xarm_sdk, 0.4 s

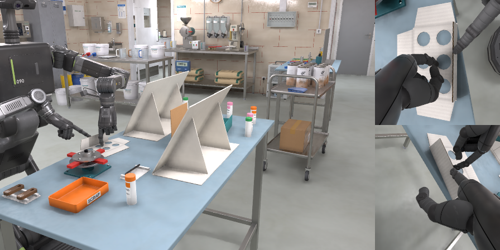R 321 -36 884, -5 -3 -100, 83 56 -6, 12, tips 61 67 99, 26 148 91, 5 40 64, -10 38 59, -21 37 55. L 439 103 904, -25 44 -86, -42 75 51, 0, tips 33 -78 94, 29 -110 121, 5 -40 64, -10 -37 59, -22 -37 55. Base. Camera 1470 -910 1380, -49 82 -30, 86 52 -1
right.set_servo_cartesian([321.1, -36.0, 883.9, -176.7, 0.0, 124.2])
right.set_gripper_position(104)
right.move_thumb(60.9, 67.3, 99.1)
right.move_index(26.2, 147.9, 91.4)
right.move_middle(5.3, 40.1, 63.7)
right.move_ring(-10.2, 37.5, 58.7)
right.move_little(-21.5, 37.5, 54.6)
left.set_servo_cartesian([438.7, 103.3, 903.6, 149.5, 0.1, -150.6])
left.set_gripper_position(0)
left.move_thumb(32.9, -77.7, 94.0)
left.move_index(28.9, -109.9, 121.0)
left.move_middle(5.4, -40.5, 63.8)
left.move_ring(-9.7, -37.2, 58.9)
left.move_little(-22.1, -37.3, 54.8)
base.move(0.0, 0.0, 0.0)

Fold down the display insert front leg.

right.set_servo_cartesian([292.3, -30.6, 878.3, -175.1, 0.1, 124.2])
right.set_gripper_position(74)
right.move_thumb(60.9, 67.2, 99.2)
right.move_index(31.0, 140.4, 100.6)
right.move_middle(5.3, 40.1, 63.6)
right.move_ring(-10.4, 37.4, 58.8)
right.move_little(-21.1, 37.6, 54.6)
left.set_servo_cartesian([439.6, 104.6, 904.6, 148.6, 0.0, -150.7])
left.move_thumb(32.9, -77.6, 94.0)
left.move_index(29.4, -108.1, 121.8)
left.move_middle(5.4, -40.0, 64.2)
left.move_ring(-9.6, -37.5, 59.3)
left.move_little(-21.7, -37.5, 54.5)
base.move(0.0, 0.1, 0.0)
